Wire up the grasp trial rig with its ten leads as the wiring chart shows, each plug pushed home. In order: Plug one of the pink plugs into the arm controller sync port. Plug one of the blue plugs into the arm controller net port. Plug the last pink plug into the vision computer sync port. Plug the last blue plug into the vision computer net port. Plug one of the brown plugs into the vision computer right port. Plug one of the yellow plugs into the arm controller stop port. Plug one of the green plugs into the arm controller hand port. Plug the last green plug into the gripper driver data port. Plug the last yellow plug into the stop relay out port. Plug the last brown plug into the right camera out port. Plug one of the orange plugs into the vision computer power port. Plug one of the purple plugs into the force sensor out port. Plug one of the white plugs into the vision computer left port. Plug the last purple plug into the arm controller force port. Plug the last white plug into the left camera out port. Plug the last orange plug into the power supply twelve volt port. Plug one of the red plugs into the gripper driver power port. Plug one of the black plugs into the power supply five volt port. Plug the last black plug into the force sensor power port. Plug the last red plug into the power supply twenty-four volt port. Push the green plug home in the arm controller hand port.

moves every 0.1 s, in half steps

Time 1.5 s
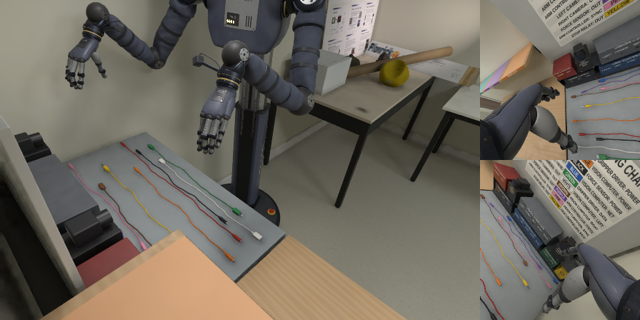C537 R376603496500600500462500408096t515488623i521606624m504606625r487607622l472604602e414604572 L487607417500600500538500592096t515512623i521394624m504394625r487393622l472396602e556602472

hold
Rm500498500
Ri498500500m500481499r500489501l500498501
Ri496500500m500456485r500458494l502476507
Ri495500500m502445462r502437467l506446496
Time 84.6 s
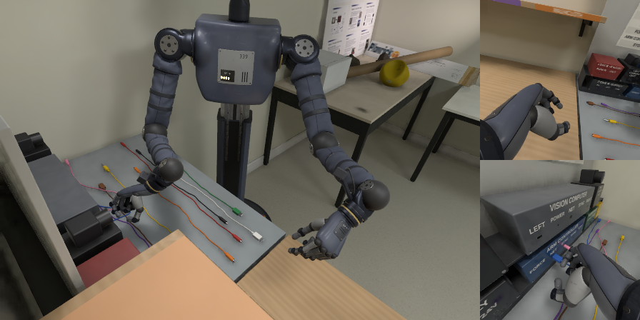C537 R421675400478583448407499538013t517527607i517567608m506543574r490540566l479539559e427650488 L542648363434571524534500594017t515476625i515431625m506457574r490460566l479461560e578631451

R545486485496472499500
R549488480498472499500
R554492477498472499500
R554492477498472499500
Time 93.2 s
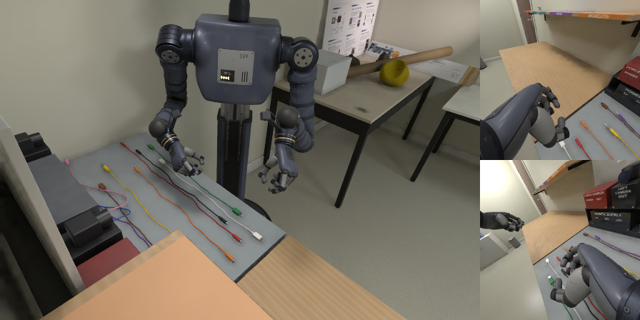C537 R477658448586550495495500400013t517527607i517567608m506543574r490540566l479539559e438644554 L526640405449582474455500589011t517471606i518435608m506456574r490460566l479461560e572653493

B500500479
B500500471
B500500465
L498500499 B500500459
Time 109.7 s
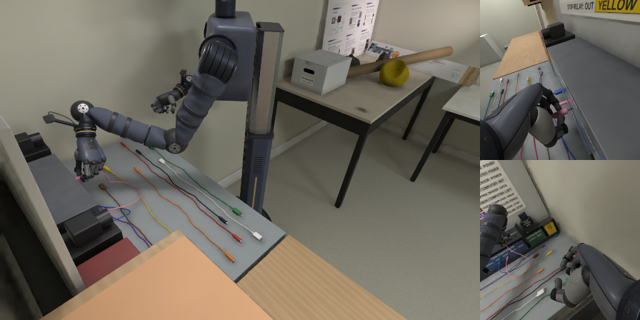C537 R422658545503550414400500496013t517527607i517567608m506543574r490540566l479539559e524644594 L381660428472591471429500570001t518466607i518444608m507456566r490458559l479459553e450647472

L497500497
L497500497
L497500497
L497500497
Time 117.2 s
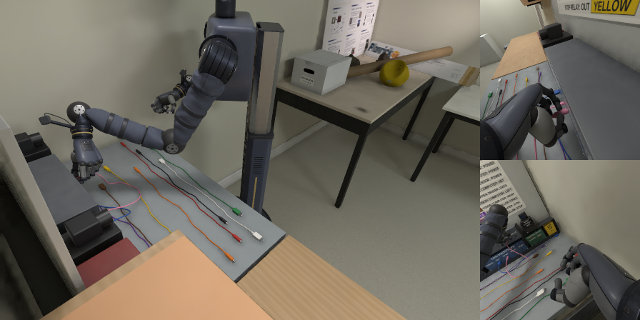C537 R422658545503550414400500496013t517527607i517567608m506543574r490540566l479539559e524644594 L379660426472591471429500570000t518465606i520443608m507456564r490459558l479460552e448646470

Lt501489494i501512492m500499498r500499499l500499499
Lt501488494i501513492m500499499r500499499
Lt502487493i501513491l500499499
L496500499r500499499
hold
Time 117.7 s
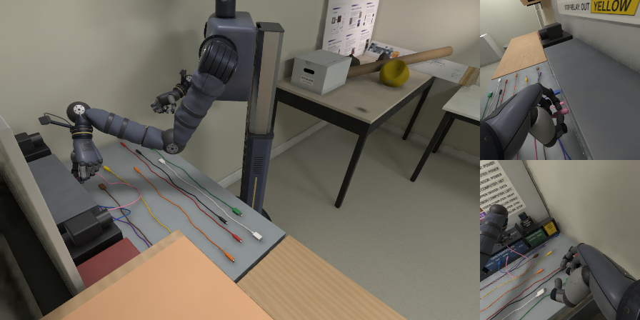C537 R422658545503550414400500496013t517527607i517567608m506543574r490540566l479539559e524644594 L379660426472591471429500570000t517464606i519443608m507455563r490458556l478459551e448646470

L497500497
hold
L495500496
L493500494
hold
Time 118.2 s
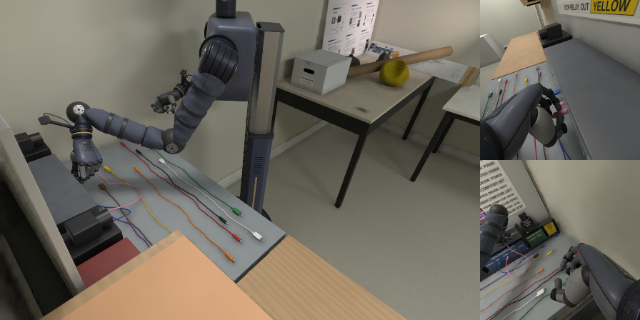C537 R423658545503550414400500496013t517527607i517567608m506543574r490540566l479539559e524644594 L379660426472592471429500570000t517464606i519443608m507455563r490458556l478459551e448646470

L493500494
L491500494
hold
L494502492
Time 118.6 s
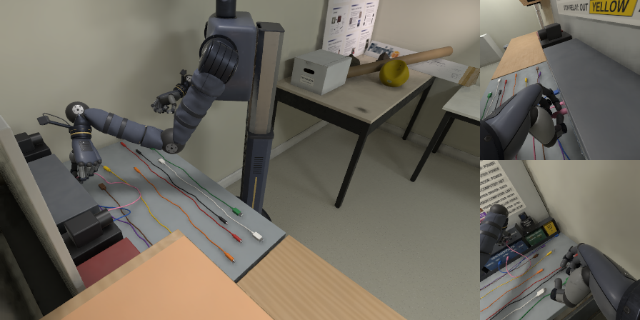C537 R423658545503550414400500496013t517527607i517567608m506543574r490540566l479539559e524644594 L378660426472591471429500570000t517464606i519443608m507455563r490458556l478459551e447645469

L494502492
L492502492
L490502491
hold
L490502491
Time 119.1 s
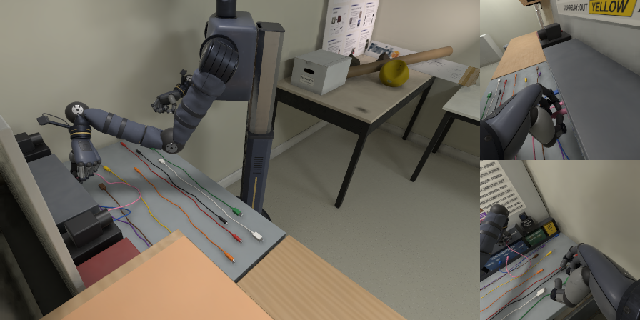C537 R423658545503550413400500496013t517527607i517567608m506543574r490540566l479539559e524644594 L378660425472591471429500570000t516464605i519443608m507455563r490458556l478459551e447645469

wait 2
L495502495
L497502497
L499502502
L503500505
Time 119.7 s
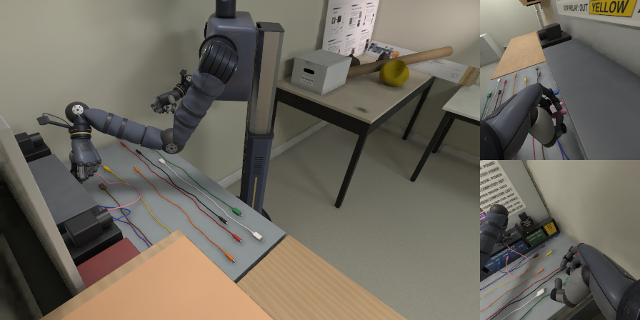C537 R422658545503550414400500496013t517527607i517567608m506543574r490540566l479539559e524644594 L378660425471591471429500570000t516464605i519443608m507455563r490458556l478459551e447645470

L503500505
L505500505
hold
hold
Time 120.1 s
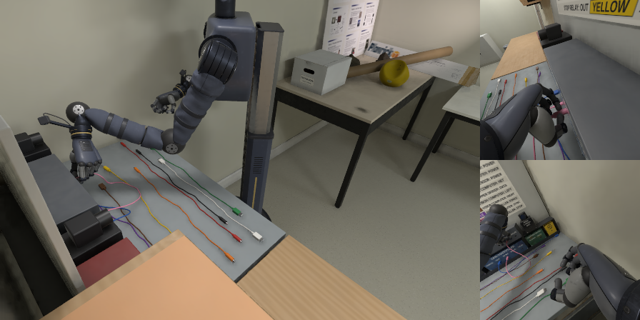C537 R422658545503550414400500496013t517527607i517567608m506543574r490540566l479539559e524644594 L379660426472591471429500570000t518464606i520443608m507455563r490458556l478459551e448646470

hold
hold
L503500505
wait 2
L501500502t502494497i501507496
L499500502t499500500i500501500
Lt500502500i500499500
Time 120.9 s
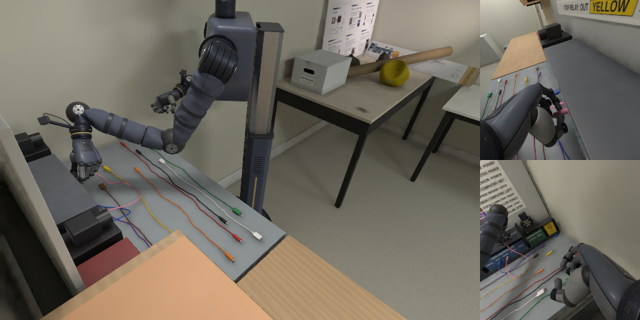C537 R422658545503550414400500496013t517527607i517567608m506543574r490540566l479539559e524644594 L379660426472591471429500570000t518464606i520443608m507455563r490458556l478459551e448646470

Lt500503500i500497500
Lt500504500i500496500
Lt500505500i499493499m500501503r500501502l500501501
Lm500501506r500503503l501503503
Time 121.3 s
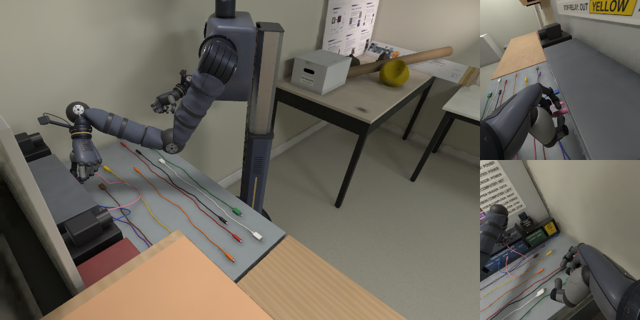C537 R422658545503550414400500496013t517527607i517567608m506543574r490540566l479539559e524644594 L378660426472591471429500570007t518469606i519438608m507455563r490458556l478459551e448646470

Li499497500r500501506l501502505
L503492503i499499500m500500506r500501504
L508482508m499500506r500500503l500500502e500500516
L507476519500506500500t500500501i499500500r500500502l500499503
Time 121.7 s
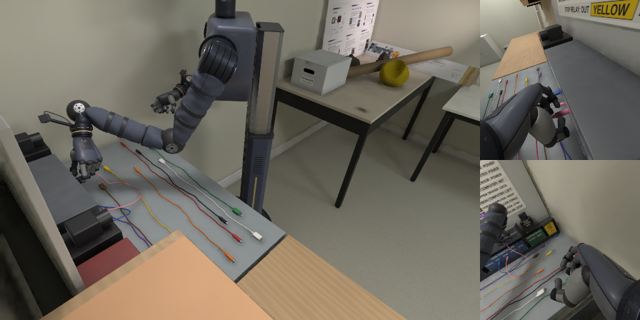C537 R422658545503550414400500496013t517527607i517567608m506543574r490540566l479539559e524644594 L379658427472591471429500570010t518471606i518435608m507456571r490460562l479461556e448646471

L505472528500514500500r500500502e508502523
L501476535499522502500m500500501r500500502l500500503
L495482540499528502500r500500502e521510499
L493486542499530502500r500500502e521512483
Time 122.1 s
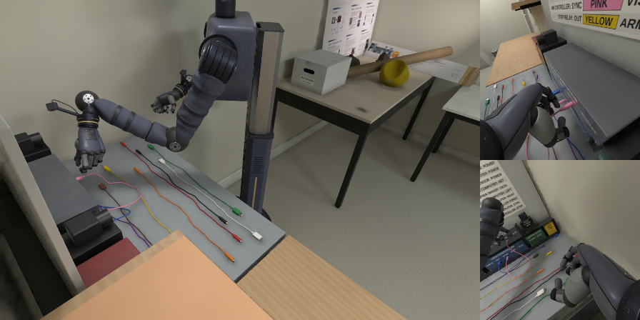C537 R422658545503550414400500496013t517527607i517567608m506543574r490540566l479539559e524644594 L379653435467591476441500580010t518471607i517435608m506457574r490460564l479461559e451647474

L491486541499530504500t500501500e520510481
L491490541499532502500
L489492541499532502500t500502500i500499500
L486494542499532502500
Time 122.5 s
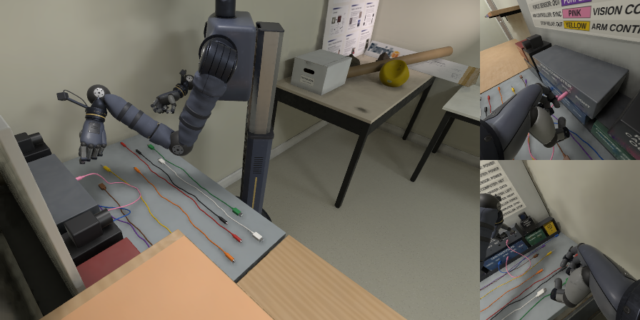C537 R422658545503550414400500496013t517527607i517567608m506543574r490540566l479539559e524644594 L377650444460590484461500592011t518472607i517435608m506457574r490460566l479461559e455649472

L482498543499532504500i500499500
L478502542499532504500t499503500i499497500e512506495
L476506543499532502500t500501500i500499500
L472510542499530502500t499506501i499495500
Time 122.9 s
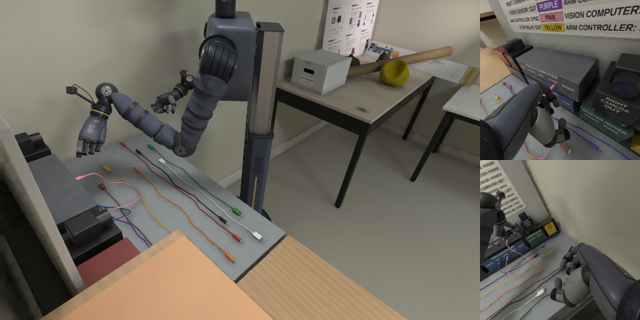C537 R422658545503550414400500496013t517527607i517567608m506543574r490540566l479539559e524644594 L372651454456589493485500599015t517474607i517432608m506457574r490460566l479461559e457650472

L468514543499530504500t500501500i500499500
L465518544499532504500t499507500i499493500
L463520544499532502500t499503499i500499499
L464520542499532502500t499509501i499491501e495498474
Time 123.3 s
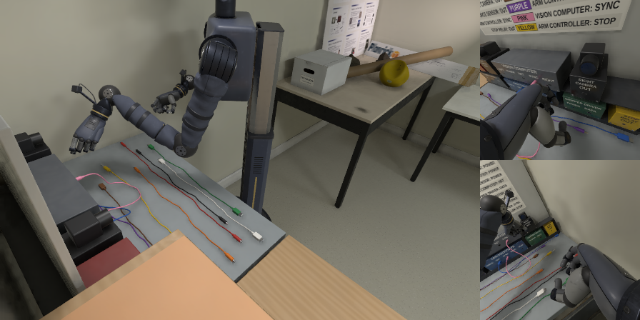C537 R422658545503550414400500496013t517527607i517567608m506543574r490540566l479539559e524644594 L364654464454589503508501600023t517480607i516427608m506456574r490460566l479461559e458650472

L463518544499532504500t500503501i500499500e489494449
L463518544501532504500t499507505i499491506e483490441
L463520544501532502500t499503504i499496504e477486442
L461522543499532502500t499505505i499492508e472480443
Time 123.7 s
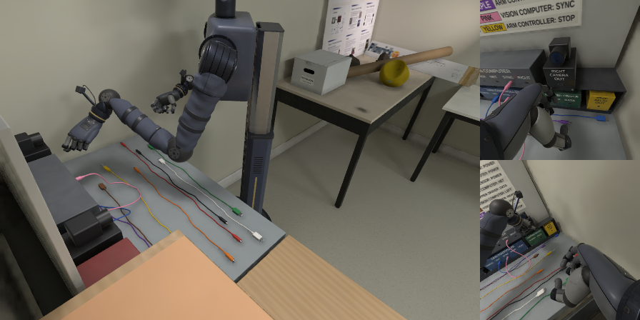C537 R422658545503550414400500496013t517527607i517567608m506543574r490540566l479539559e524644594 L356659474454588514532502595033t516486611i515420613m506456574r490460566l479461559e454648460

L461522543499532504500t499505507e473480453
L462522541499532504500t500506509i500492511
L461522543501532502500t500507509i500497507
L459532543501530502500t500506507i500497506
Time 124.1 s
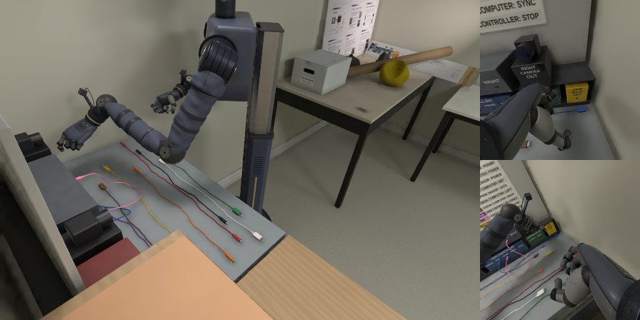C537 R422658545503550414400500496013t517527607i517567608m506543574r490540566l479539559e524644594 L347664484457587524553503585045t515494620i515411623m506456574r490460566l479461559e449645455

L454546539499530502500t501507504i500496502e477486494
L455562527499524502500t501506502i500491501
L459572512499516502500t501506501i500495501e483490502
L470570504501510502500t499506500i500494500
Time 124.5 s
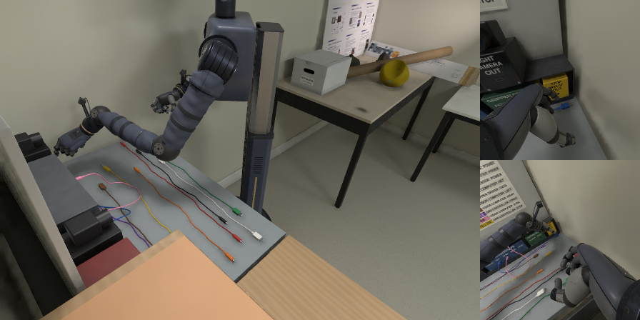C537 R422658545503550414400500496013t517527607i517567608m506543574r490540566l479539559e524644594 L338677490461587530567504574057t516502625i515403626m506456574r490460566l479461559e445643455

L477558502501506502500t499506499i500496499
L482544503499504502500t499509498i500492498
L486532505
L491518502500502500500
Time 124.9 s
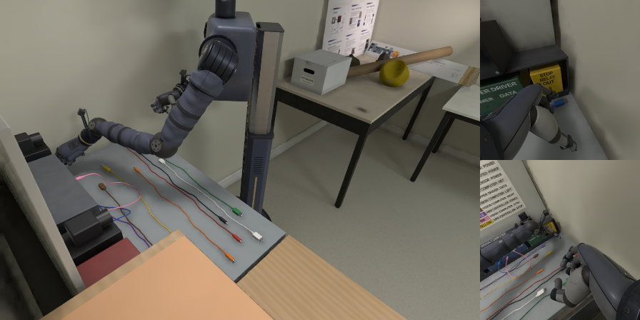C537 R422658545503550414400500496013t517527607i517567608m506543574r490540566l479539559e524644594 L334687491461586532570505571071t515511623i515395624m506456574r490460566l479461559e443642458

hold
L501500498
hold
hold
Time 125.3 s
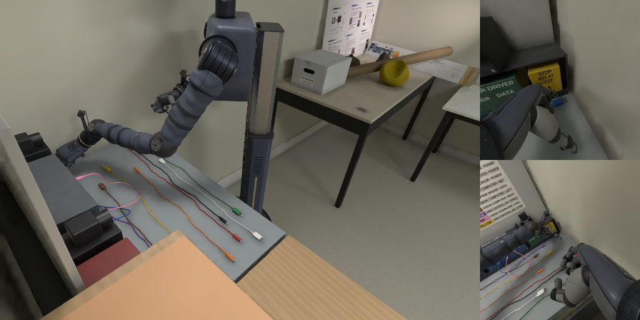C537 R422658545503550414400500496013t517527607i517567608m506543574r490540566l479539559e524644594 L333688491462586532571505571072t515512623i515395624m506456574r490460566l479461559e442642458

hold
L500504500
L498508499
L496508499
L497508497
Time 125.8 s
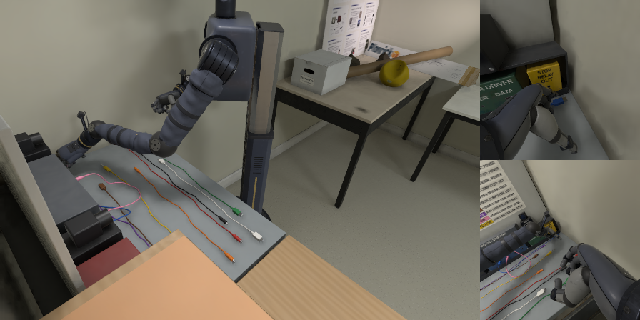C537 R422658545503550414400500496013t517527607i517567608m506543574r490540566l479539559e524644594 L333689491462587532570505571072t515512623i515395624m506456574r490460566l479461559e442642458

L499510498
L499510498
L499510498499498502500
L499508498
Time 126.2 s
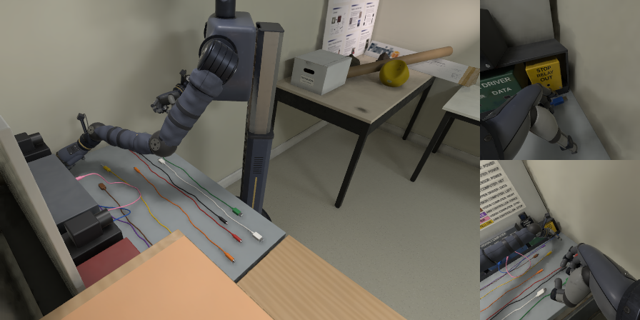C537 R422658545503550414400500496013t517527607i517567608m506543574r490540566l479539559e524644594 L332692490461586532570505571072t515512623i515395624m506456574r490460566l479461559e442642459

L500506500
L500504500
L500504500
L501504498
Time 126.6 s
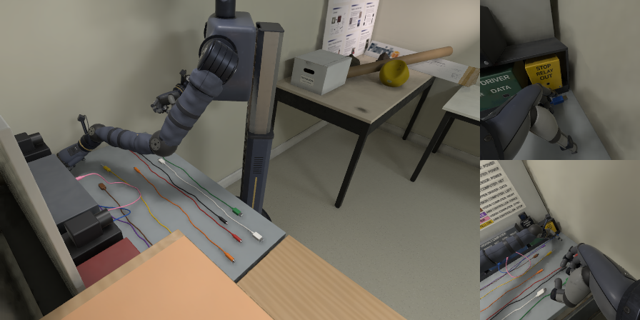C537 R422658545503550414400500496013t517527607i517567608m506543574r490540566l479539559e524644594 L332693490461586532570505571072t515512623i515395624m506456574r490460566l479461559e442642460

hold
L500504500
hold
L499502502
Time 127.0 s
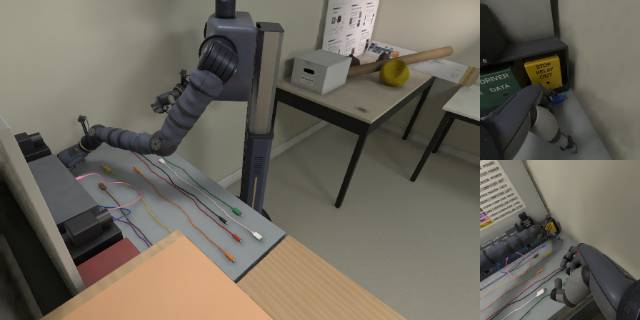C537 R422658545503550414400500496013t517527607i517567608m506543574r490540566l479539559e524644594 L332693490461586532570506571072t515512623i515395624m506456574r490460566l479461559e442642460

L499504502i501500500
hold
hold
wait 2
Li500498499
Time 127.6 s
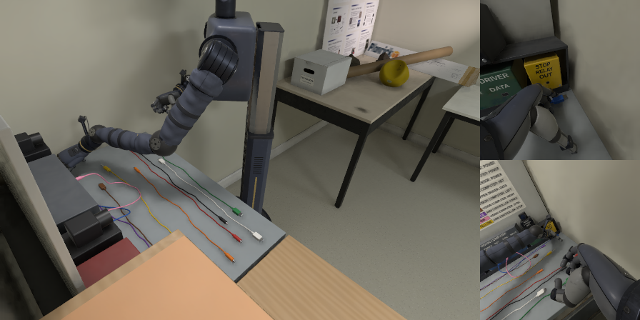C537 R422658545503550414400500496013t517527607i517567608m506543574r490540566l479539559e524644594 L332694490460586532570506571072t515513623i516396624m506456574r490460566l479461559e442642460

L500502500501502498500
L499502502
L501502502i499498499
L505502505501500498500
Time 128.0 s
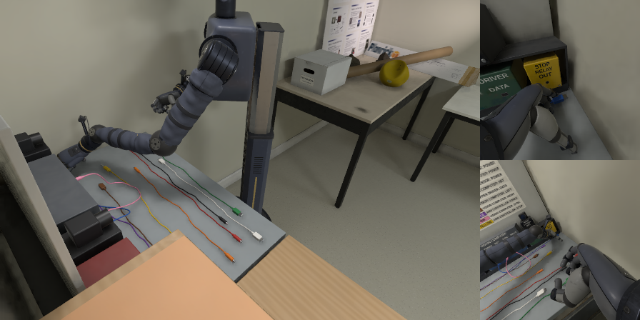C537 R422658545503550414400500496013t517527607i517567608m506543574r490540566l479539559e524644594 L333694491461586532570506571072t515513623i516395624m506456574r490460566l479461559e442642460

L508502508
L509502511i499498499
L511500511
L513500512
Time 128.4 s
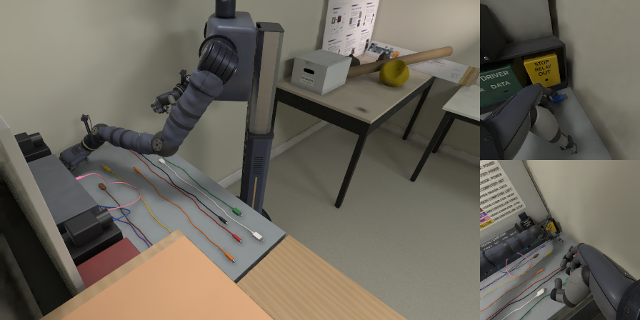C537 R422658545503550414400500496013t517527607i517567608m506543574r490540566l479539559e524644594 L335694493461587532570505571072t515513623i515394624m506456574r490460566l479461559e443643461

L513502514
L513502514
L513502514
L513500514
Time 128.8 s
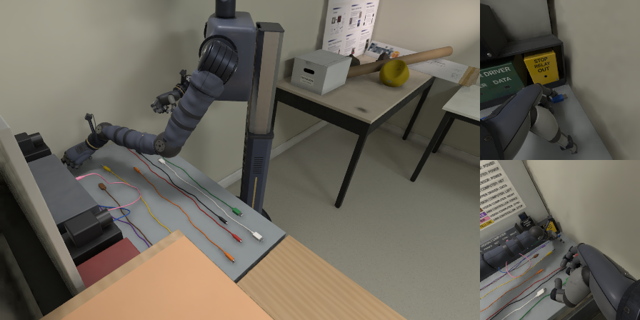C537 R422658545503550414400500496013t517527607i517567608m506543574r490540566l479539559e524644594 L338694496461587532570505571073t515513623i515394624m506456574r490460566l479461559e445644461

L513500514
L511502511i499499499
L511502511
L511500511i499499499
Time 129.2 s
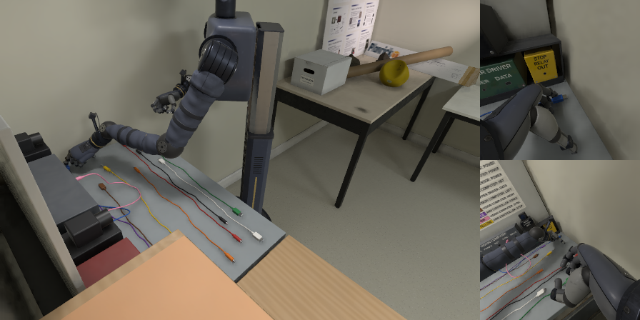C537 R422658545503550414400500496013t517527607i517567608m506543574r490540566l479539559e524644594 L340694498461587532570505571072t515513623i515395624m506456574r490460566l479461559e447645462

L509502511i499499499
L508502508
L508502508
hold
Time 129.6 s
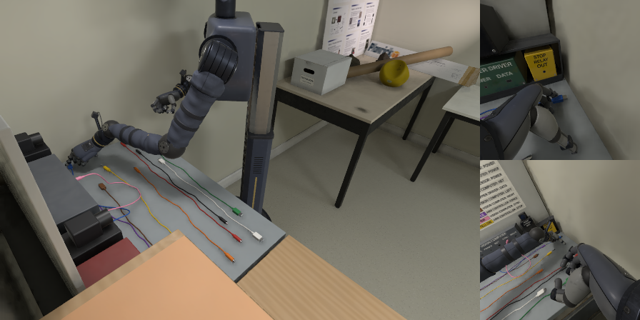C537 R422658545503550414400500496013t517527607i517567608m506543574r490540566l479539559e524644594 L342694500461587532570505571072t515513623i515395624m506456574r490460566l479461559e448646463

hold
Li499497498
hold
L500500500500500500500t501497501i500501500
L498494499t500496501i500504501
L497486497501500498500t500492502i500509502m500500498r500499498l500500498
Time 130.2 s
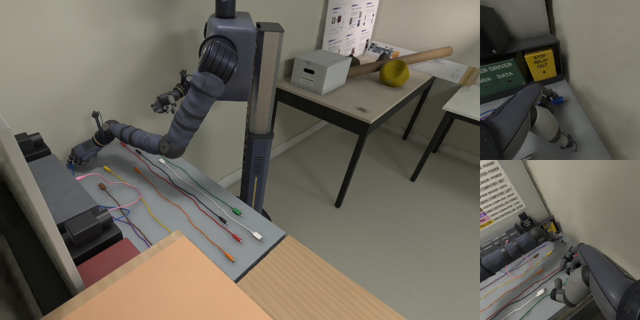C537 R422658545503550414400500496013t517527607i517567608m506543574r490540566l479539559e524644594 L342693500461587532570505571066t515509624i515400626m506456574r490460566l479461559e449646463

L495482495501502498500t500487503i500513503m500500497r500500497l501500497
L491484494501504498500t500491502i500506501m500500497r500500497
L486490490503506497500t500492502i500504501m500500497r500500497l501499497
L481496486503508497500t500500498i500493497m500500503r500500503l500500503
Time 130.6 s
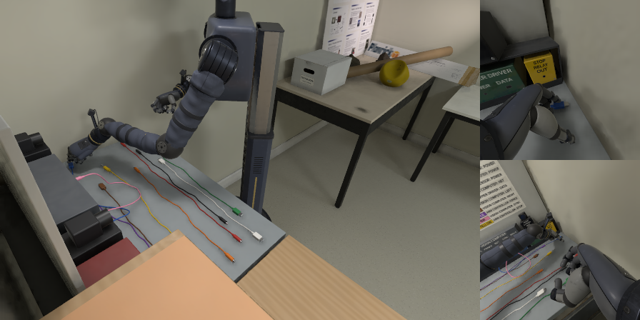C537 R422658545503550414400500496013t517527607i517567608m506543574r490540566l479539559e524644594 L340690498464587534573503568049t515499626i515412628m506456570r490460562l479460556e447645461

L479500484503510497500t500497497i500497497
L479504484503512497500i500500496
L479510480503510497500t500495494i500508489
L477512477502508499500t501490487i501512482
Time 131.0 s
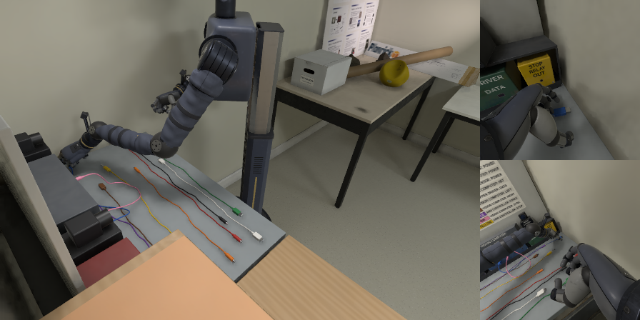C537 R422658545503550414400500496013t517527607i517567608m506543574r490540566l479539559e524644594 L335692495469587538578500563042t515494621i515416620m506456574r490460566l479461560e443642458

L479512480t501489484i501510485
L482510483t501489487i501509492
L490506491t501489493i501510498
L497502497t500490498i500505500
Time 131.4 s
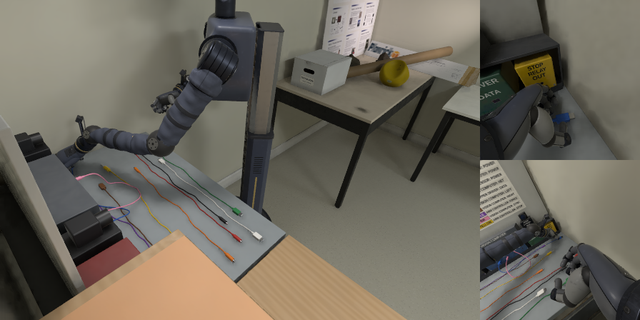C537 R422658545503550414400500496013t517527607i517567608m506543574r490540566l479539559e524644594 L332694492470587539579500562021t517479606i517429608m506456574r490460566l479461560e440640457

Lt500497500i501505500
hold
Lt500501500i500502500
Lt500498500
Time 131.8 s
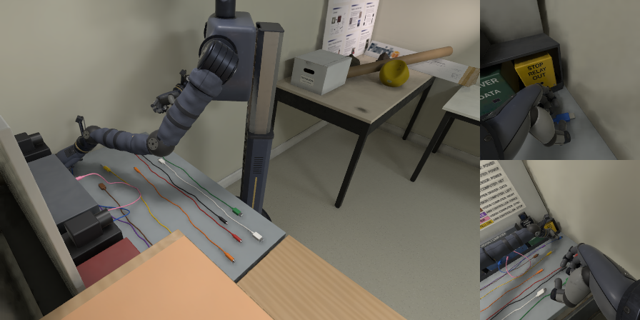C537 R422658545503550414400500496013t517527607i517567608m506543574r490540566l479539559e524644594 L332694492470587539579500562018t517477607i517432608m506456574r490460566l479461560e440640457

hold
Lt500499499i500503499m500500499r500500499l500500499
Lt500498500i500501500m501500500r499500500l500501500
L503502503502504501500m500500501l500500501
L507504506504508501500i500499500m500500501r500500501l500500501
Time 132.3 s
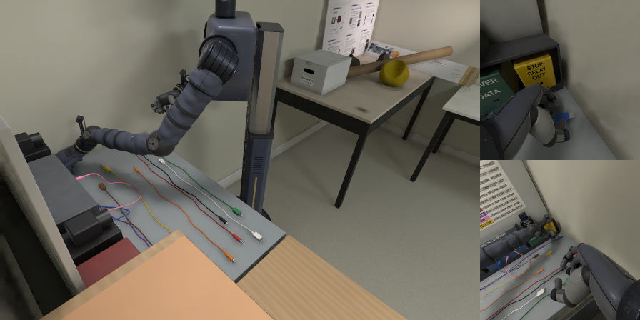C537 R422658545503550414400500496013t517527607i517567608m506543574r490540566l479539559e524644594 L332694492470587540579499561014t517474607i517433608m507457574r490460566l479461560e441640457

L505506505503508503500
L501508502503510503500
L500512500503510503500
L499512498505510504500
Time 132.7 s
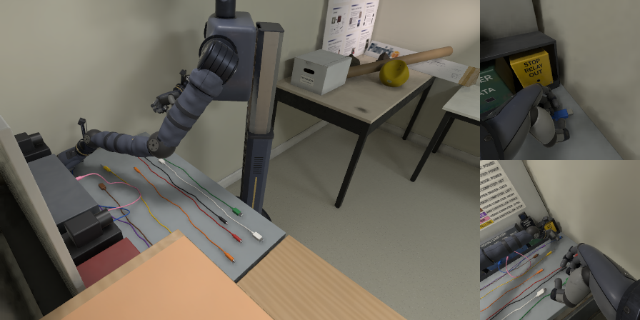C537 R422658545503550414400500496013t517527607i517567608m506543574r490540566l479539559e524644594 L333696493471585544583500555014t517473607i517433608m506457575r490460566l479461560e441640455

L501512498506510502500
L501508498502506501500
L500506500
L500506500
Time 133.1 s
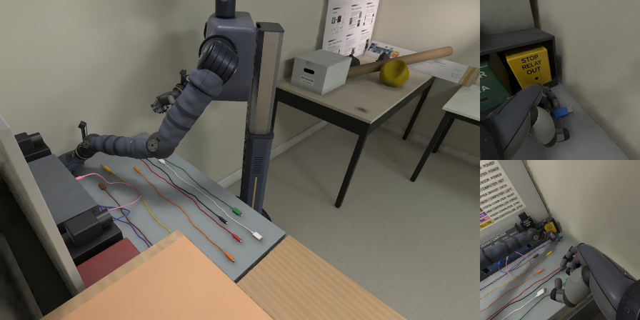C537 R422658545503550414400500496013t517527607i517567608m506543574r490540566l479539559e524644594 L333698493473584547586499551014t517473607i517433608m506457575r490460566l479461560e441640454

L500504500
L500502500
L500504500
hold
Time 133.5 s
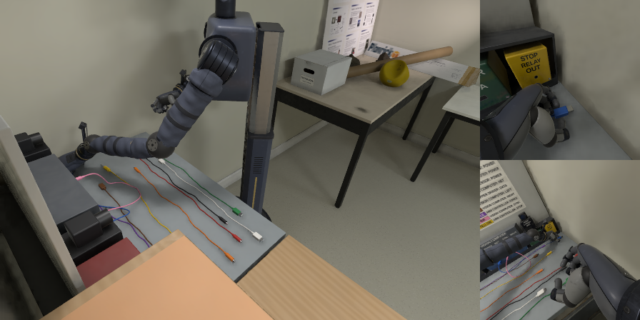C537 R422658545503550414400500496013t517527607i517567608m506543574r490540566l479539559e524644594 L333699493473584547586499551014t517473607i517433608m506457575r490460566l479461560e441640455

L500502500
L500504500
hold
L500500500
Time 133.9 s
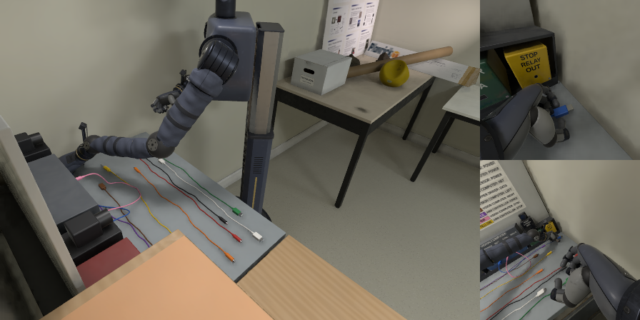C537 R422658545503550414400500496013t517527607i517567608m506543574r490540566l479539559e524644594 L333699493472584547586500551014t517473607i517433608m506457574r490460566l479461560e441640455

Lt501501500
hold
hold
hold
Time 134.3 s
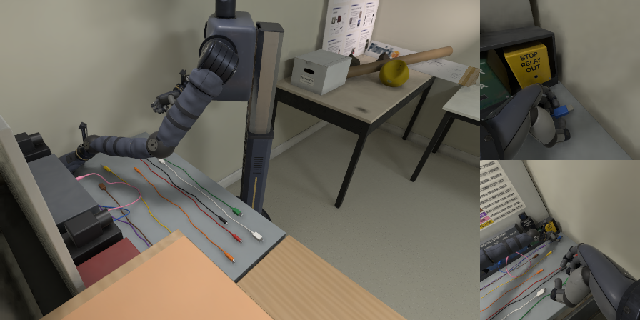C537 R422658545503550414400500496013t517527607i517567608m506543574r490540566l479539559e524644594 L333699493473584547586499551015t518474607i517433608m506457574r490460566l479461560e441640455

hold
hold
hold
L500502500t500498500i500502500
Lt500495500i501505500
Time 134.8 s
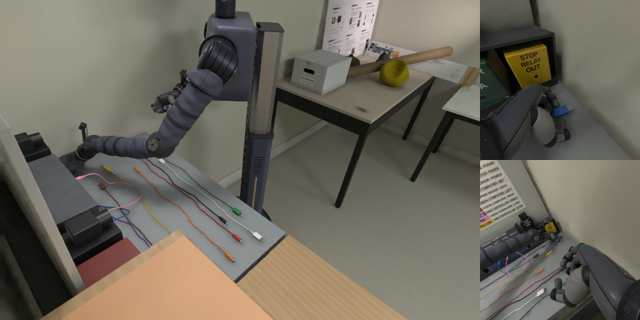C537 R422658545503550414400500496013t517527607i517567608m506543574r490540566l479539559e524644594 L333699493473584547586499551014t518474607i517433608m506457574r490460566l479461560e441640455

hold
Li501505500
Lt500498500i500505500
Li500505500
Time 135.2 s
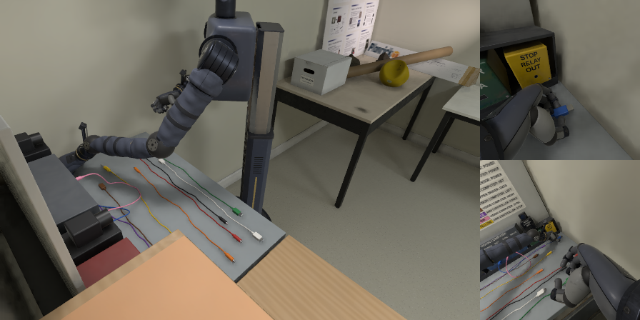C537 R422658545503550414400500496013t517527607i517567608m506543574r490540566l479539559e524644594 L333699493473584547586499551006t518469607i518439608m506457574r490460566l479461560e441640455

Li500499500
Lt500499499i500503499m500500499r500500499l500500499
L500502500t500496497i501506497m500500497r500500497l500500497
Lt500494497i501508497l501500497
